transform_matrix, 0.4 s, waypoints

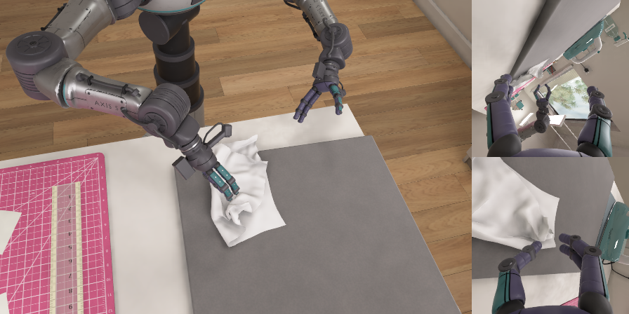R 411 -389 938, 63 0 -78, 75 -28 60, 20, tips 0 -16 96, 8 15 97, -8 15 97. L 466 -133 921, 23 -93 -29, 74 -3 67, 83, tips 0 50 95, 8 -49 96, -8 -49 96. Camera 583 -679 1510, -28 51 -82, 85 52 3
right matrix: 0.217 0.748 0.627 0.411 0.959 -0.282 0.004 -0.389 0.180 0.601 -0.779 0.938; gripper: 0.020; thumb: 0.000 -0.016 0.096; index: 0.008 0.015 0.097; middle: -0.008 0.015 0.097
left matrix: 0.634 0.738 0.233 0.466 0.373 -0.028 -0.927 -0.133 -0.678 0.675 -0.293 0.921; gripper: 0.083; thumb: 0.000 0.050 0.095; index: 0.008 -0.049 0.096; middle: -0.008 -0.049 0.096

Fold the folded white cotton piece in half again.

right matrix: 0.563 0.760 0.325 0.434 0.818 -0.569 -0.087 -0.382 0.119 0.315 -0.942 0.927; thumb: 0.000 -0.017 0.096; index: 0.008 0.016 0.096; middle: -0.008 0.016 0.097
left index: 0.008 -0.049 0.097; middle: -0.008 -0.049 0.097
